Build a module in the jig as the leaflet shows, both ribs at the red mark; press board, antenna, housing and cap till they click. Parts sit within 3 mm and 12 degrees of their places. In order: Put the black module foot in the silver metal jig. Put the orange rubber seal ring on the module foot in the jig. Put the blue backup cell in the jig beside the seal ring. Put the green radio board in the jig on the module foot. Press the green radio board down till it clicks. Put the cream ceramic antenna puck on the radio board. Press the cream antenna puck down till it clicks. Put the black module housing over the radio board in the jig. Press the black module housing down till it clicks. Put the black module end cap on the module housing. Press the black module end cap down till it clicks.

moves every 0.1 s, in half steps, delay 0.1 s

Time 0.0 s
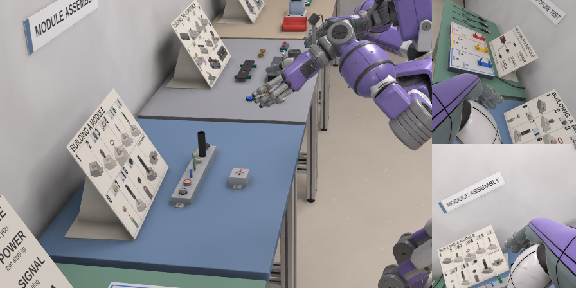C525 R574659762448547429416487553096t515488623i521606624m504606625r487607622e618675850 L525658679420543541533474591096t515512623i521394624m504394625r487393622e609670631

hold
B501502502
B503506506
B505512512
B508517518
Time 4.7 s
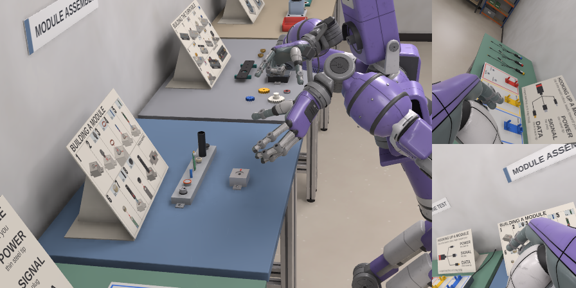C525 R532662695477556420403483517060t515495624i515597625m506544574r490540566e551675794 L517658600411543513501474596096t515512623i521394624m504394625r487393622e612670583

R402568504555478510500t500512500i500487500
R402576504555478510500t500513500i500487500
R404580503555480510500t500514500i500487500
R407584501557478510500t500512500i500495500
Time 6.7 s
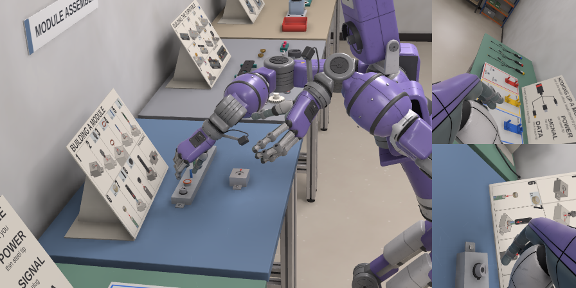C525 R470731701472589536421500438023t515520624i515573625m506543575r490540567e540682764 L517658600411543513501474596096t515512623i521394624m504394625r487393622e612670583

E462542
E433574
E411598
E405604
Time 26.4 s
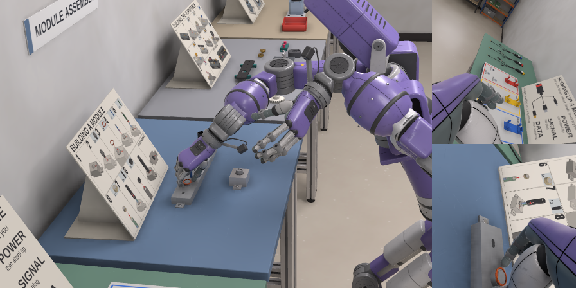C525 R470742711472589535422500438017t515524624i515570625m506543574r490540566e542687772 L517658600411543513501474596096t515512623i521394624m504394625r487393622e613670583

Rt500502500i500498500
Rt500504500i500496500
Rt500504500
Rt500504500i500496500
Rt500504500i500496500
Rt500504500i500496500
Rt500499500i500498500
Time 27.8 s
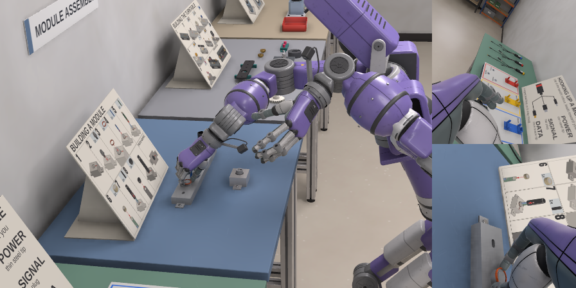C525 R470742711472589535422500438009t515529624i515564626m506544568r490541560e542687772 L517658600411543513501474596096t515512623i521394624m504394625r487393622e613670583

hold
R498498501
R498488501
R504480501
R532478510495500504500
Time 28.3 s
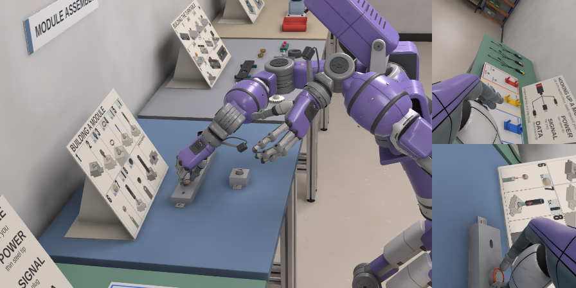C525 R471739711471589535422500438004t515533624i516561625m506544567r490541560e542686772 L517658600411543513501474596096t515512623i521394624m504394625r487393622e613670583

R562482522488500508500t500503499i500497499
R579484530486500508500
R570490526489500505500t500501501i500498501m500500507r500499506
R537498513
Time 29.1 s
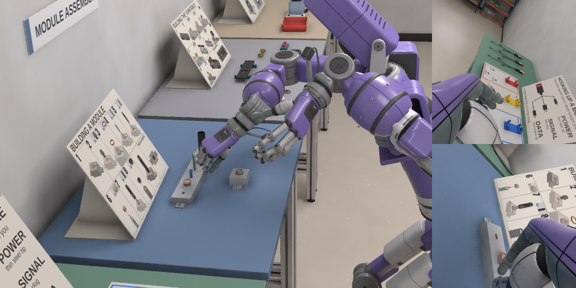C525 R485736716467590527422490438000t515538624i516555626m506544574r490540566e547686788 L517658600411543513501474596096t515512623i521394624m504394625r487393622e613670583

R481500493502500499500t500492500i499509499
R456500485507500496500t500486500i499516499
R443502481509500495500t500485500i499517500
R438506478509500495500
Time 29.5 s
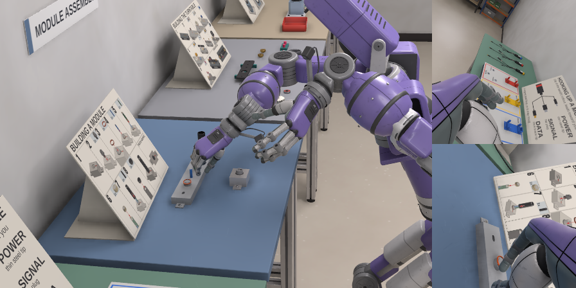C525 R476736712470590532422495438017t515524624i515570625m506544574r490540566e544684781 L517658600411543513501474596096t515512623i521394624m504394625r487393622e613670583

R451508482509500495500
R470510490508500498500
R486508496
R496502499500500500500
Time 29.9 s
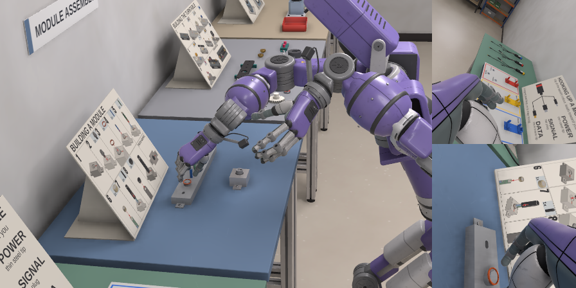C525 R470738711471589536422500438022t515521624i515572626m506544574r490540566e542685772 L517658600411543513501474596096t515512623i521394624m504394625r487393622e613670583

hold
hold
R500508500t500501500i500498500
R498516501t500503500i500497500
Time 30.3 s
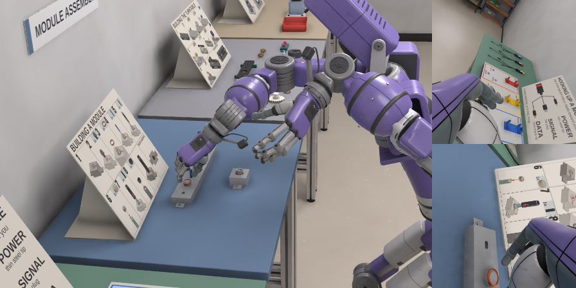C525 R470739711472589535422500438021t515521624i515571626m506544574r490540566e542685772 L517658600411543513501474596096t515512623i521394624m504394625r487393622e613670583

R498518501t500506499i500494499m500500498r500500498
R499512498t500501500i500498500m499500500r500500501
R500508500i500501500m500500501r500500501
R500504500t500499500
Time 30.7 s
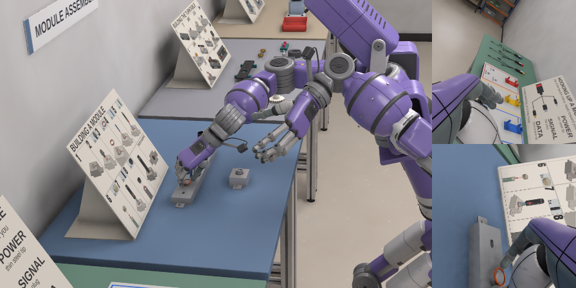C525 R470741711472589535422500438017t515524624i515569625m506543574r490540566e542686772 L517658600411543513501474596096t515512623i521394624m504394625r487393622e613670583

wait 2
Rt500502501i500497500
Rt500504501i500495500
hold
Rt500506500i500495500
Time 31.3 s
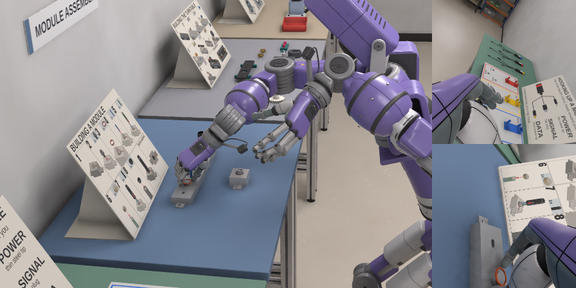C525 R470742711471589535422500438013t515526625i515567626m507543574r490540566e542687772 L517658600411543513501474596096t515512623i521394624m504394625r487393622e613670583

Rt500506500i500495500
Rt500501500i500497500
Rt501506498i501495498m500500499r500500499
Rt501511496i501489496m500500497r500500497
Rt501516495i502486495
Rm500500497r500500497
Rm500500497r500500497
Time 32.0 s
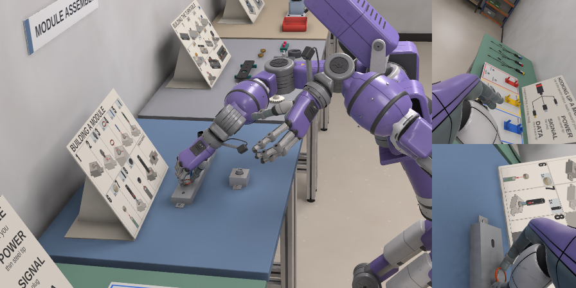C525 R470742711472589535422500438008t515530624i515563625m507544571r490540563e542687772 L517658600411543513501474596096t515512623i521394624m504394625r487393622e613670583

Rm500500497
Rm500500497r500500497
hold
Rm500500497r500501497
hold
R500500500497500505500m500500497r500501498
R502498501493500510500
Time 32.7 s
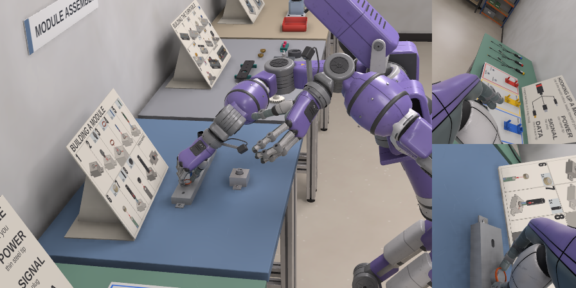C525 R470742711471589535422499438008t515530624i515563625m507544566r490541558e542687772 L517658600411543513501474596096t515512623i521394624m504394625r487393622e613670583

R502500501491500511500m500501498r500501498
R501500502492500508500
R501502502492500508500t502512496i502490497m500501499r500501499
R501504502493500510500t501511497r500501500
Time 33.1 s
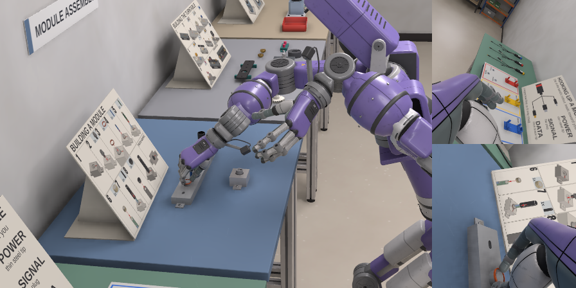C525 R470741711464588530422489438006t515531624i516559624m507545563r490542556e543689777 L517658601411543513501474596096t515512623i521394624m504394625r487393622e613670583

R500502500495500505500
Rt501512496i501491497
hold
hold
R500500500
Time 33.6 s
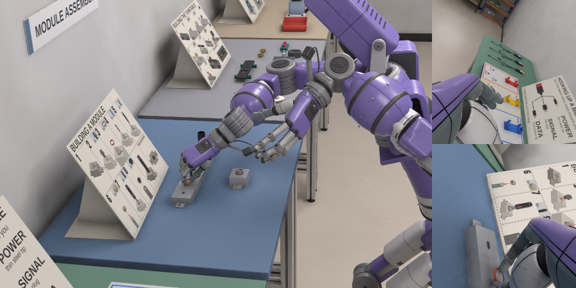C525 R470741711461588527423485438005t514532623i516559624m507545563r490543556e544690778 L517658601411543513501474596096t515512623i521394624m504394625r487393622e613670583

hold
hold
hold
R500500500
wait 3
Rt501508498i501493498
Rt500502500i500498500
Rt500499500i500501500
Rt500499500i500502500
Rt500498500i500503500
Rt500498500i500503500
Rt500495500i499507501m500500502r500499502
Rt500495500i499509501m500498504r500499505
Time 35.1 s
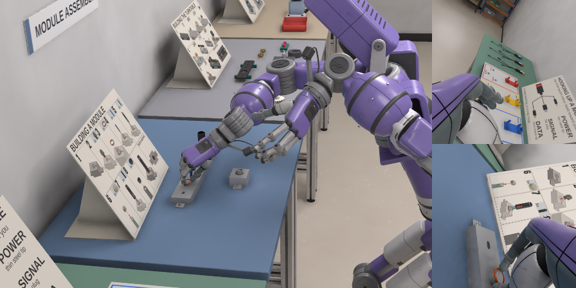C525 R470741711461588527423485439011t514528624i516564624m507545563r490543556e544690778 L517658600411543513501474596096t515512623i521394624m504394625r487393622e613670583

Rt501496501m499500506r500499505
Rt501497500m499500506r500499505
Rt501498500m500500506r500499505
R498494499503500497500m500499504r500499504
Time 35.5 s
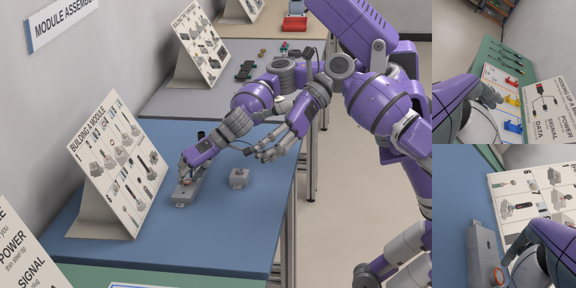C525 R470741711461588527423485439019t515523624i515571625m506544571r490541563e544690778 L517658600411543513501474596096t515512623i521394624m504394625r487393622e613670583

R498488501506500492500m500500503r500499503
R504484505509500489500m500500502
R514484513511500487500
R521488523509500489500
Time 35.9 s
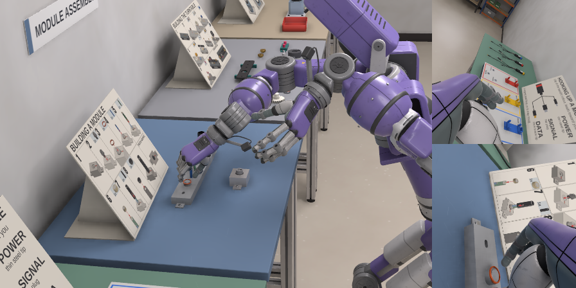C525 R472738712468589533422495438019t515523624i515571625m506543574r490540566e543685777 L517658600411543513501474596096t515512623i521394624m504394625r487393622e613670583

R525494528508500492500
R518502520
R509504510501500498500
R503504503
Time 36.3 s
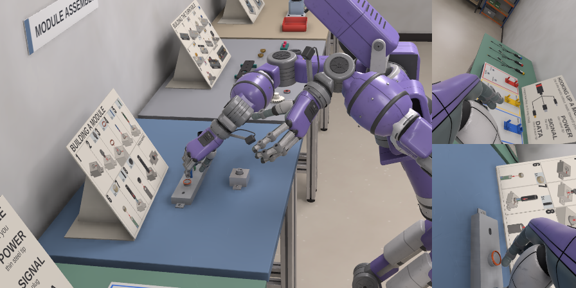C525 R476738717471589536422500438019t515523624i515571625m506543574r490540566e544683780 L517658600411543513501474596096t515512623i521394624m504394625r487393622e613670583

hold
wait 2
R500504500
R501506502
R501510502
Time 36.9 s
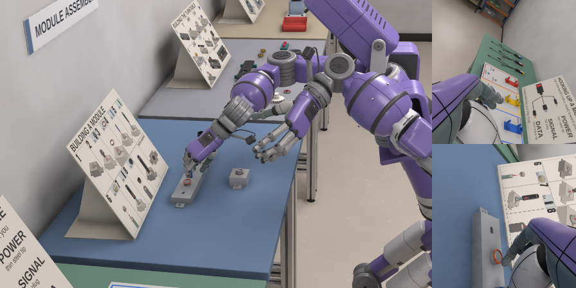C525 R476738717471589536422500438019t515523624i515571625m506543574r490540566e544684780 L517658600411543513501474596096t515512623i521394624m504394625r487393622e613670583

R500512500
R502514499
R502516499
R501518502i501500501
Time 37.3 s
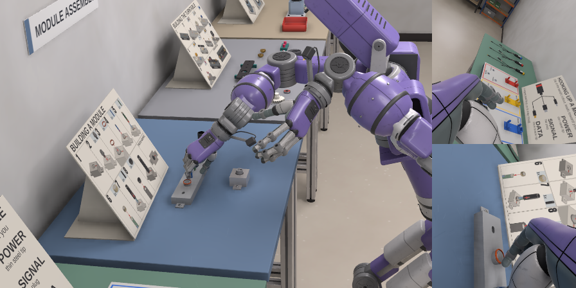C525 R476739717470589536422499438019t515523624i514570625m506543574r490540566e544684780 L517658601411543513501474596096t515512623i521394624m504394625r487393622e613670583

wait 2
Ri501501501
R501516502
R502508501
R502498501i502502501
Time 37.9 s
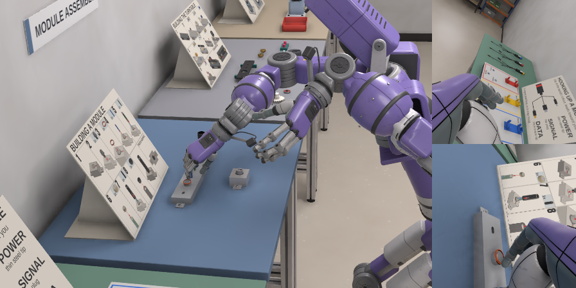C525 R476739717470589535422498438019t515523624i514571626m506543574r490540566e544684781 L517658600411543513501474596096t515512623i521394624m504394625r487393622e613670583

R500492500
R498488499499502498500
R495488495499514498500i499499499
R492492492500528500500
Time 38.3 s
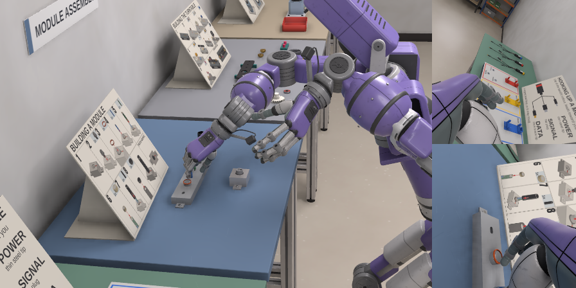C525 R476737717472589536420500439020t515523624i516572626m506543574r490540566e544683779 L517658600411543513501474596096t515512623i521394624m504394625r487393622e613670583

R488496487500534500500
R486500485500534500500
R486500485502534499500
R486500485502534499500
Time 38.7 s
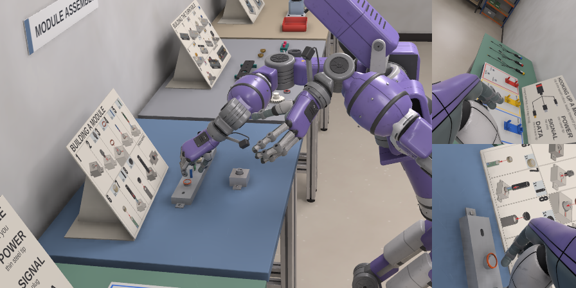C525 R473737714484589542407500464019t515523624i515571625m506543574r490540566e541683768 L517658600411543513501474596096t515512623i521394624m504394625r487393622e613670583

R486502485501534502500
R486504487501534502500
R489504489500534500500
R489504491500532500500
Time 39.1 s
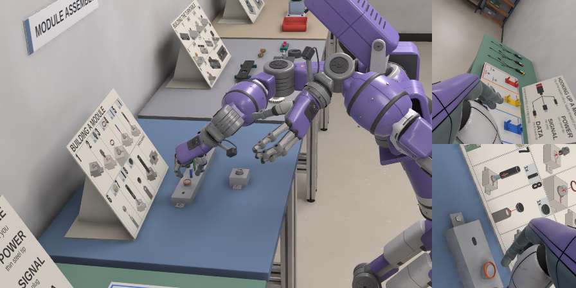C525 R470737711496589545400500491019t515523624i515571625m506543574r490540566e540684754 L517658600411543513501474596096t515512623i521394624m504394625r487393622e613670583

R492504494501526502500
R495504497501520502500
R498502499
hold
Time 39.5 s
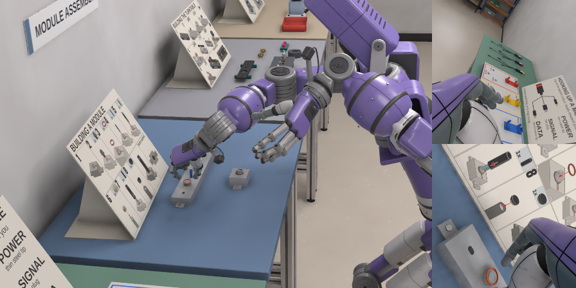C525 R469738710502589545400500505019t515523624i515571625m506543574r490540566e540685746 L517658600411543513501474596096t515512623i521394624m504394625r487393622e613670583

hold
R500508500500500500500t500501500i500499500
R500516500t501507499i501493499m500500499r500500499
R500518500t500502500i500498500m499500500r501500500
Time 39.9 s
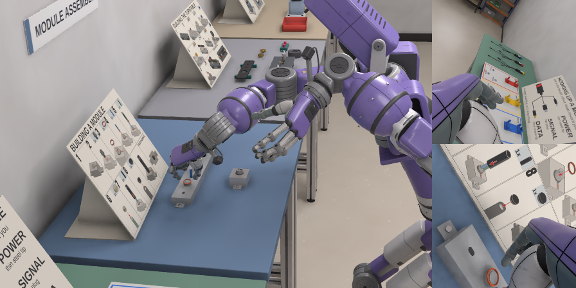C525 R469740710502589545400500506016t515525624i515569625m506543574r490540566e540686746 L517658600411543513501474596096t515512623i521394624m504394625r487393622e613670583

R500514500t501508499i501492499m500500498r500500498
R500508500t499497501i499503501m500500501r500500501
hold
Rt499495501i499505501r500500501
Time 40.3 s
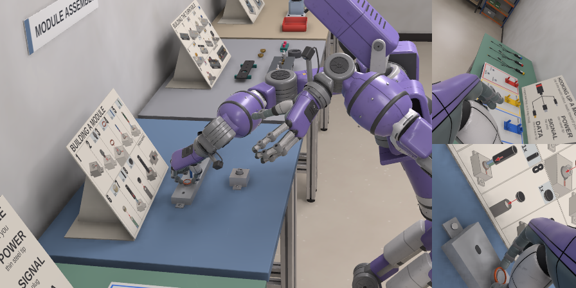C525 R469742711502589545400500505015t515526624i515568626m506543574r490540566e540687745 L517658600411543513501474596096t515512623i521394624m504394625r487393622e613670583

Rt500498500i500502500
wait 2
Rt500503500i500496500
Rt500505500i500495500
Rt500505500i500494500
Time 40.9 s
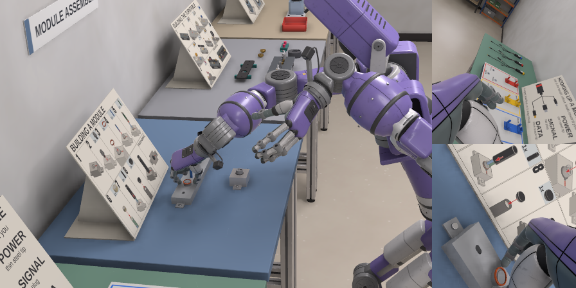C525 R469742711502589545400500505016t515525624i515568626m506543575r490540566e540687746 L517658600411543513501474596096t515512623i521394624m504394625r487393622e613670583

R500502500t500504500i500494500
Rt500504500i500496500
Rt500502500i500496499
R500500500t501506498i501493497m500500497r500500498
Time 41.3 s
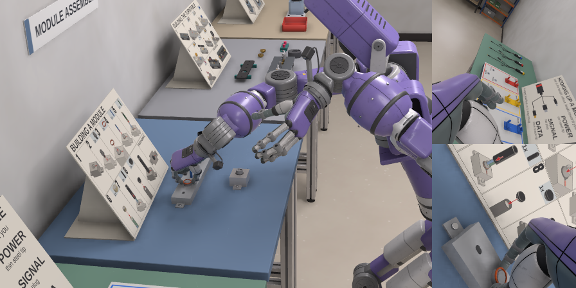C525 R469742711502589545400500505010t515528625i515564626m506543575r490540566e540687745 L517658600411543513501474596096t515512623i521394624m504394625r487393622e613670583

Rt501507498i501492497r500500497
Rt501508498i501491498m500500497r500500497
Rm500500497r500500497
Rm500500497r500500497
Rm500500497r500500497
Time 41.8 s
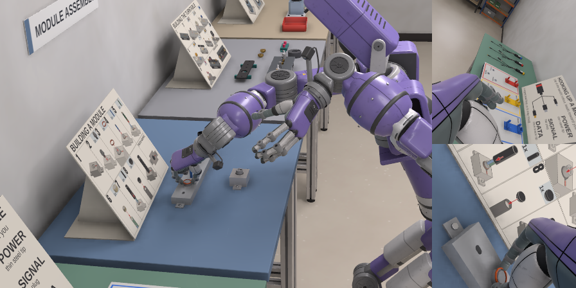C525 R469742710502589545400500505009t515529624i515563626m506544570r490540561e540687745 L517658600411543513501474596096t515512623i521394624m504394625r487393622e613670583

hold
Rt501508498m500500497r500501498
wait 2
Rm500501498r500501499
R500498500
hold
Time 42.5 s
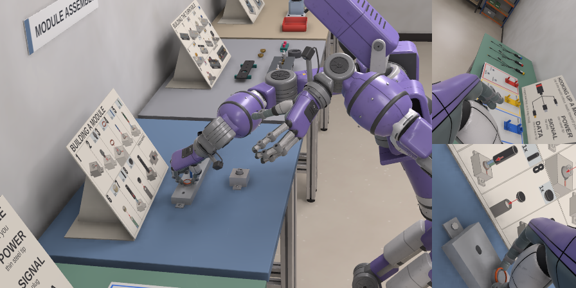C525 R469742711502589545400500505010t515529624i515563626m507544565r490542558e540687745 L517658600411543513501474596096t515512623i521394624m504394625r487393622e613670583

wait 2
R500498500
R500496500
hold
R500496500
